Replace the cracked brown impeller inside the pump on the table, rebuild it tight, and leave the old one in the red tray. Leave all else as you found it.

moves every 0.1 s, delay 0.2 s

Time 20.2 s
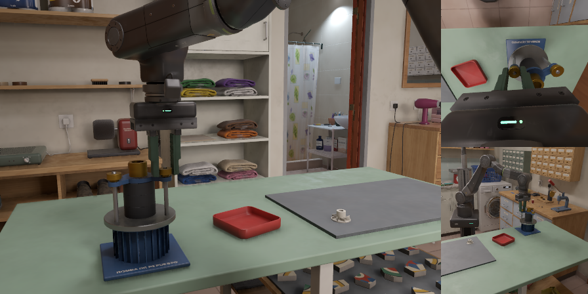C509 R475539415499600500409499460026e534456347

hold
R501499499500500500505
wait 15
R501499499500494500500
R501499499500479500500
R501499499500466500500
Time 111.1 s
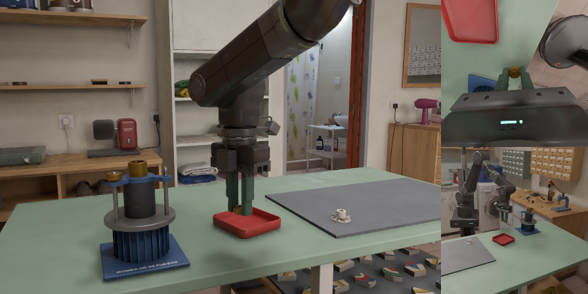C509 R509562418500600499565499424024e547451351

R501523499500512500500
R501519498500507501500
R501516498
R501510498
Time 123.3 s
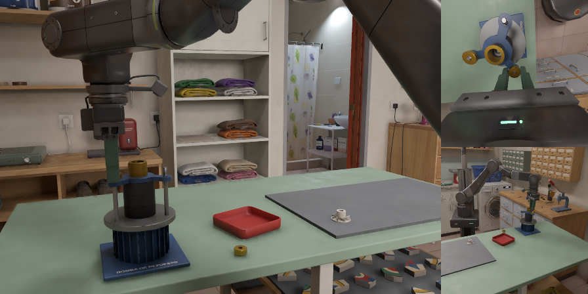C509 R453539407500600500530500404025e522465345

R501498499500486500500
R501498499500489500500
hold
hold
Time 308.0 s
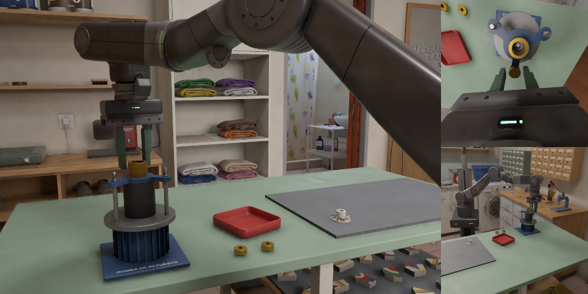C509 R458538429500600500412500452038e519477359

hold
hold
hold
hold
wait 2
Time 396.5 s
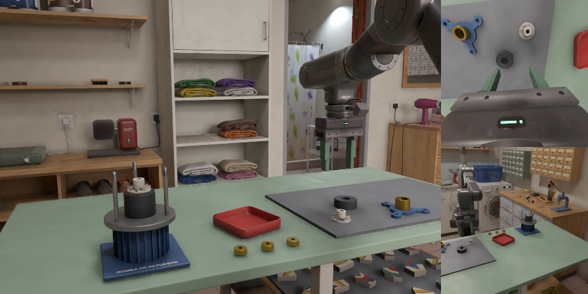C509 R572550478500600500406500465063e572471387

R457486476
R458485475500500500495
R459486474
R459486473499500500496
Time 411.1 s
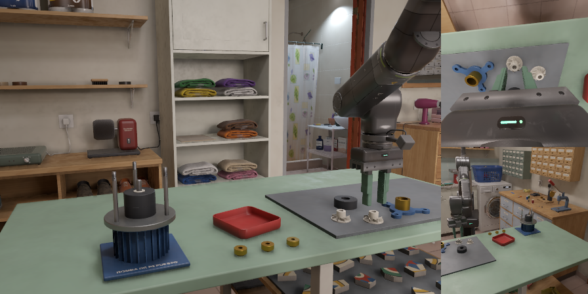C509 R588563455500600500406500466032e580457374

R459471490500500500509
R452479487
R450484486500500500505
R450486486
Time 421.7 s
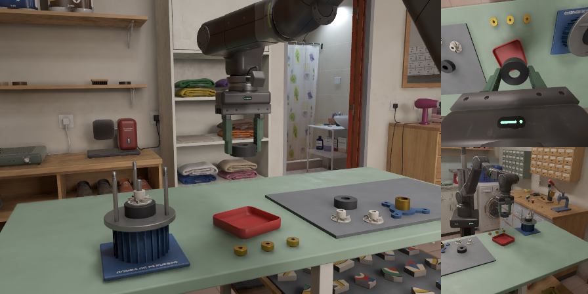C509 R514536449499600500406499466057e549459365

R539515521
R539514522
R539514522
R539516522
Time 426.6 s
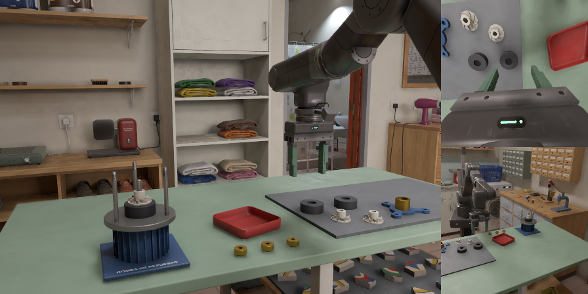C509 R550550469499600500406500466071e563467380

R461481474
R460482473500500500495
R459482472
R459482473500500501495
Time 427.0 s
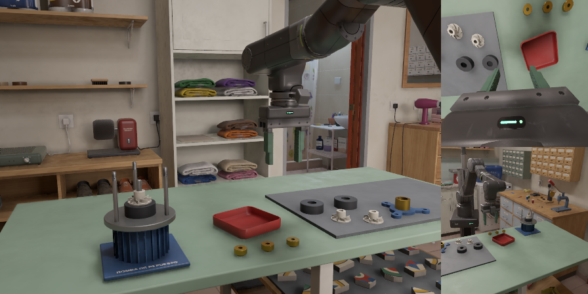C509 R532542458500600500406500466067e556461371

R460482473
R460482473499500500500
R459483473499500500495
R457485473500500500495
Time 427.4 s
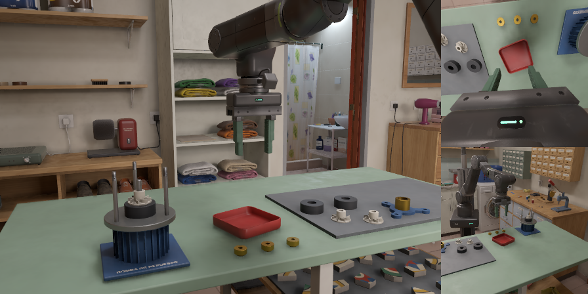C509 R516535448500600500406500466062e551457364

R457487472
R458488472500500501495
R458490473
R457494474
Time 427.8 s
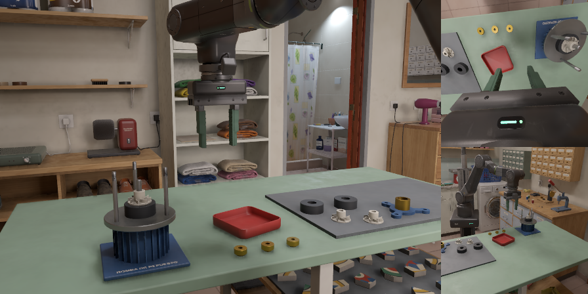C509 R496529436500600500406500466055e544456357

R456498475500500500495
R456498476
R459502478500500500495
R463508481
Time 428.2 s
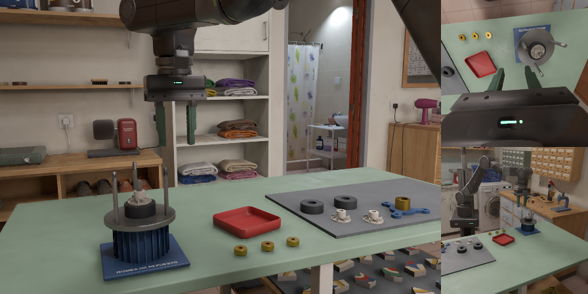C509 R474527423500600500406500466045e533459351

R473515486499500501495
R488521493
R498521498500500501497
R501515499
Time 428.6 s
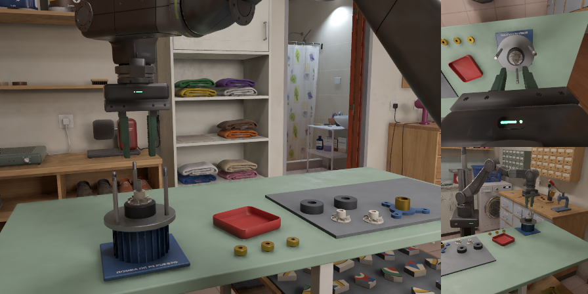C509 R462533417500600500406500466035e526464350

R501508499
hold
hold
hold
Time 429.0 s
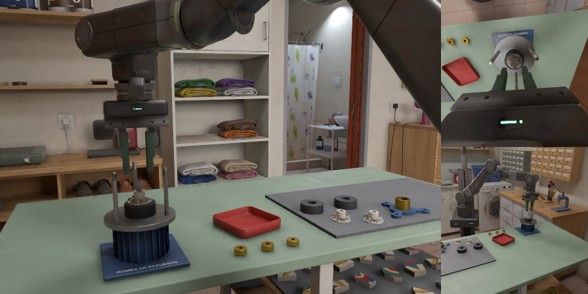C509 R462538417499600500406499466032e525465350

R501506499
R501514499
R501517499
R501516499500500500503
R501515498
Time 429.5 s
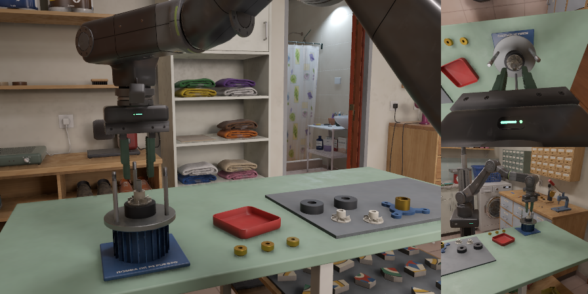C509 R462541417499600500406499466032e525465351

R500513498
R501507499
R501501499500500500503
R501499499500500500496
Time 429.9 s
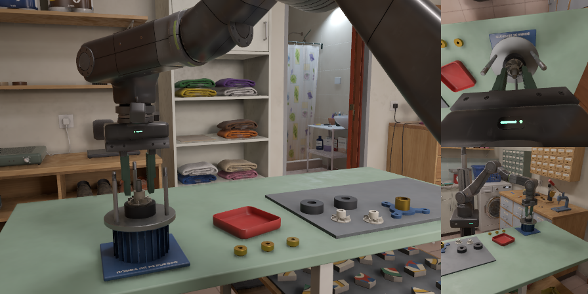C509 R462549417500600500406499466032e524467351

hold
hold
R501499499501500500506
hold
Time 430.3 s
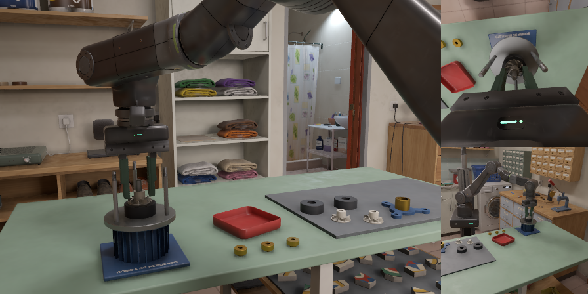C509 R462549417500600500406499466031e524467352

hold
hold
R501499499500500500496
hold
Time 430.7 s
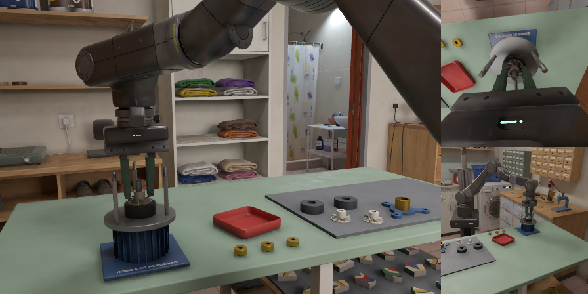C509 R462549417500600500406500466031e524467351

R501499499500500500496
hold
R501499499500500500496
hold
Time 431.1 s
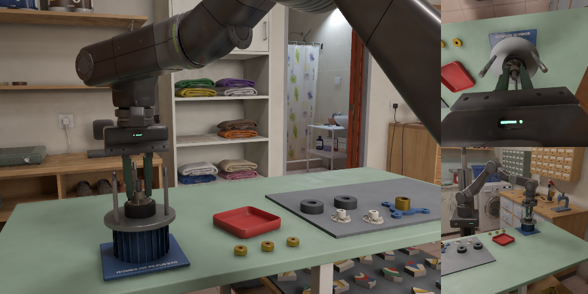C509 R462549417500600500406500466023e524467351

R501498499500500500496
hold
R501499499
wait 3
R501498499
R501495499
R501493499
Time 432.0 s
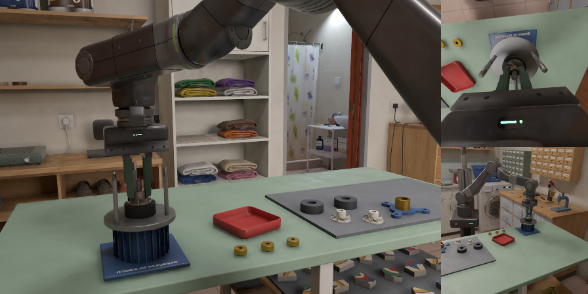C509 R462549417500600500406500466020e523467351

R501493499
R501494499
R501494499
R501494499
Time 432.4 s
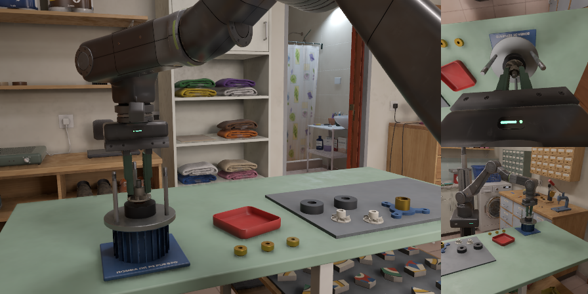C509 R462547417500600500406500466020e524466351

R501493499
R501493499
R501494499
R501494499
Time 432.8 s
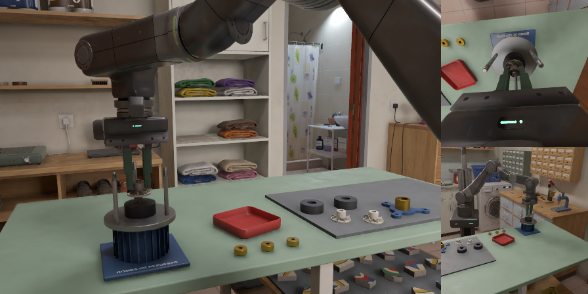C509 R462545417500600500406500466020e524466351

R501494499
R501494499
R501494499
R501493499
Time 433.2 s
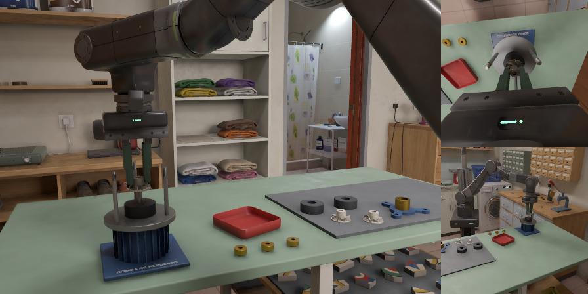C509 R462543417500600500406500466020e525465351

R501493499
R501493499
R501493499
R501493499
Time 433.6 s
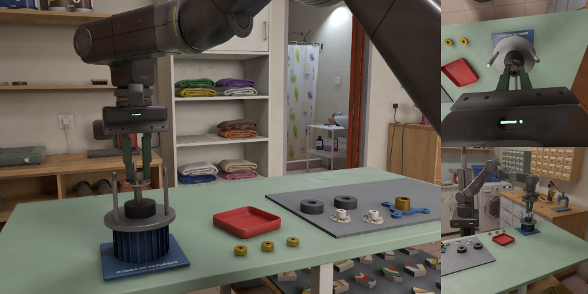C509 R462540417500600500406500466020e525465350

R501494499
R501494499
R502495499
hold
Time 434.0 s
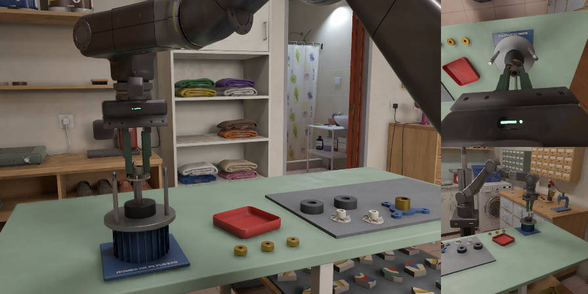C509 R462538417500600500406500466020e525465350

R501498499
hold
hold
R501492499
R502484499
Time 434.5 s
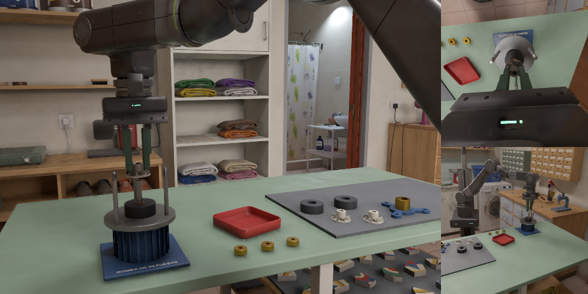C509 R462536417500600500406500466020e525464350

R507477500
R514475502
R528483507
R542495511
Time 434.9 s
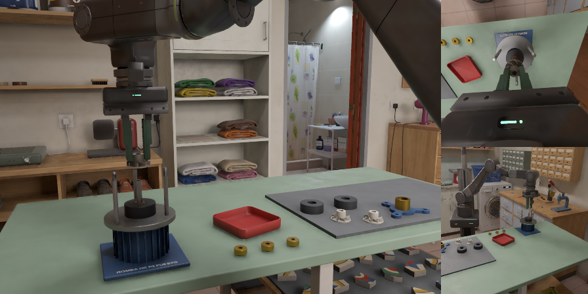C509 R464529417500600500406500466020e528462350

R548501514
R548503514
R547504513
R546504512
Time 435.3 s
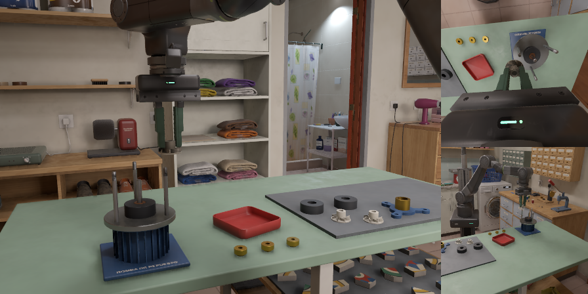C509 R481527423499600500406500466020e539455350

R546506512
R547507512
R547510511
R547511510
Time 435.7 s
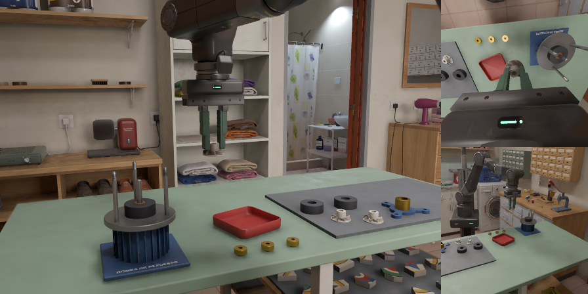C509 R502530429500600500406500466020e549450351

R546513510
R546513510
R546514509
R546515509
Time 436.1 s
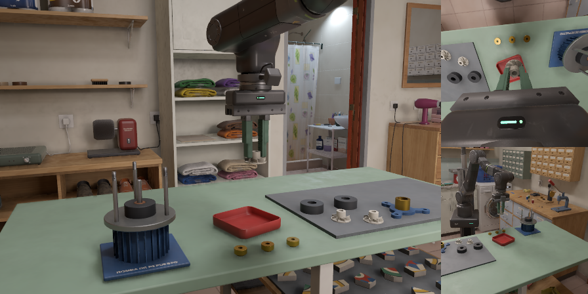C509 R520535434500600500406500466020e555449353

R547516509
R548515509
R547515508
R545517507
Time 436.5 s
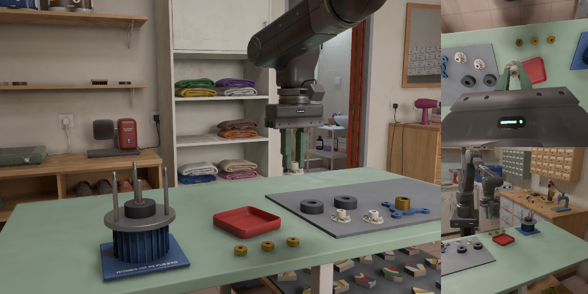C509 R543543439500600500406500466020e565448357

R541522507
R536528507
R526533505
R515537503
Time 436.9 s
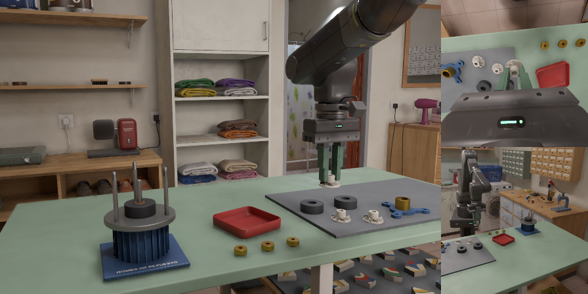C509 R562552443500600500406500466020e571450363

R507532501
R502525499
R500517499
R500511499
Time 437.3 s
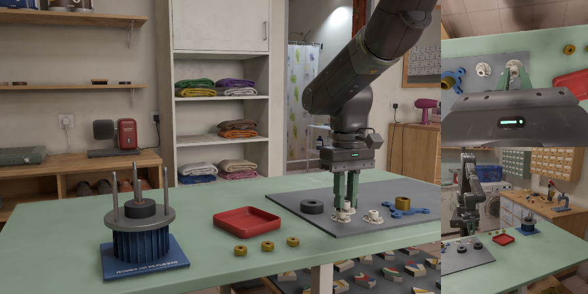C509 R568568445500600500406500466020e571455370

R500506499
hold
hold
hold
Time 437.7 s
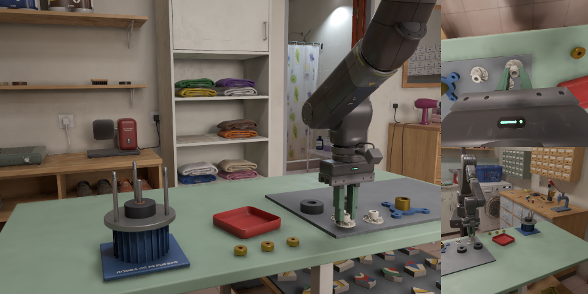C509 R568572445500600500406500466020e570457371

hold
R500501499
R500502499
R501503499
R501502499
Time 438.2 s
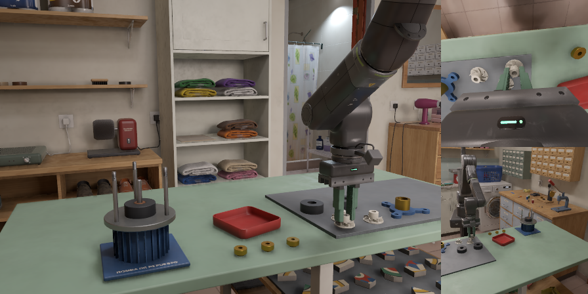C509 R568573445500600500406500466020e570457372

R500502499
R500502499
R500503499
R501503499
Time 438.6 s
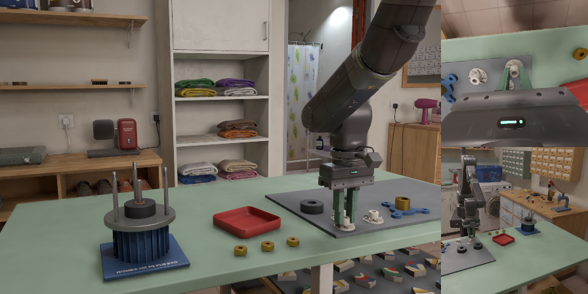C509 R568574445500600500406500466020e570457372

R501502499
R500499499
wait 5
R501499499500500500515
R501499499500500500512
hold
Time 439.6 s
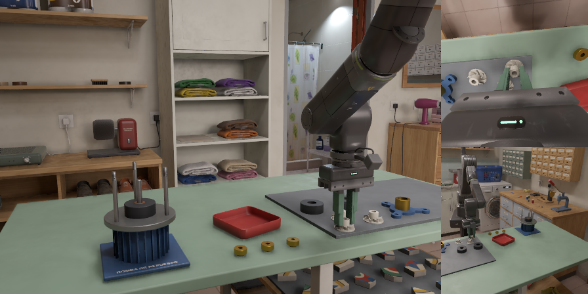C509 R568575444500600500406500466020e570458372

hold
R500496500
R500489500
R500478499
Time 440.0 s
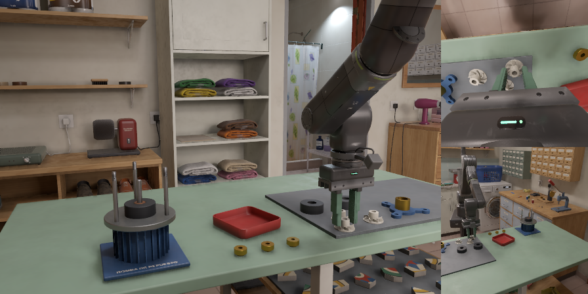C509 R568574444500600500406500466032e570457372

R500468499
R496462499
R489458497
R477461493500500500505
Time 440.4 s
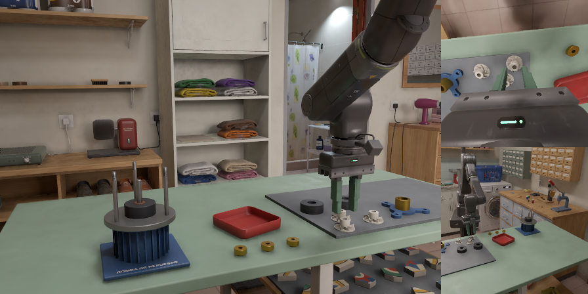C509 R568564445500600500406500466032e571453366

R465469491
R457477489499500500510
R453480489
R453481488500500500505
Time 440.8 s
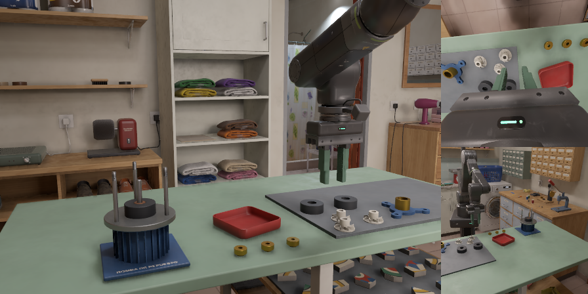C509 R558549442500600500406500466032e569449360

R455482488
R456482488500500501505
R454482489
R453483488500499501505
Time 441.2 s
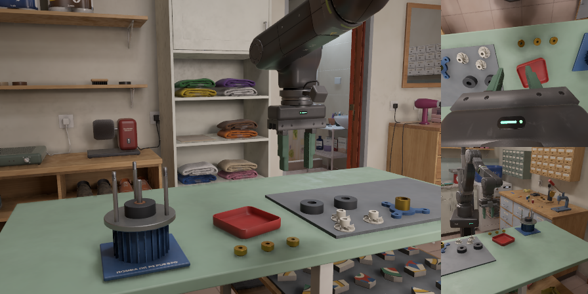C509 R537541437501600500406501466047e561448355

R453484488
R454484487500500500505
R454486488
R453488487500500501504
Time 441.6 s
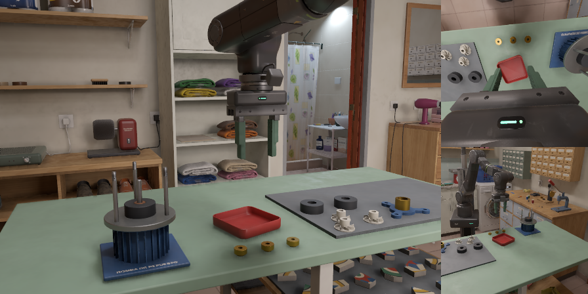C509 R516534433500600500406500465057e554449352

R452490486
R451491485
R451493484
R451495484
